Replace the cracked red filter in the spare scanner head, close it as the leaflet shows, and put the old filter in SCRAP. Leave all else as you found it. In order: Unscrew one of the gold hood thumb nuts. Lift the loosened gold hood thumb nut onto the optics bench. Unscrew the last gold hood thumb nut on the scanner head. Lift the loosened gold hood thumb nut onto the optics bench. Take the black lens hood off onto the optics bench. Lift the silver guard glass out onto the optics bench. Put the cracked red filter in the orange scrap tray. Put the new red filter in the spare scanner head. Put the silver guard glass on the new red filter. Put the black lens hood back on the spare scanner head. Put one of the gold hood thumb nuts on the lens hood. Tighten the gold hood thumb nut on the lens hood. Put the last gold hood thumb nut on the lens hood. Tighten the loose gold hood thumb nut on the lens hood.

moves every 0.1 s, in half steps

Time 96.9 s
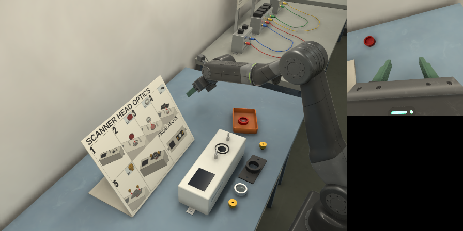C538 R514695541453578543567500574066e587609443

B514501500
hold
hold
hold
hold
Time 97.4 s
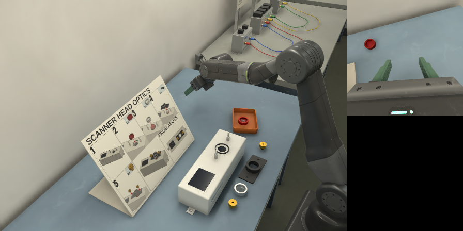C538 R513694541453577543567500574066e584609445

hold
hold
R499498498
R486500495500494500500
R470504493501488502500
R449508489501480502500
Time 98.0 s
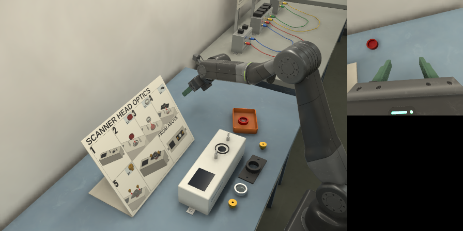C538 R509695541451577541564500577066e583610446

R431512485502472503500
R420514483501468504500
R415514481501468504500
R414514480502468503500
R417512480502466503500
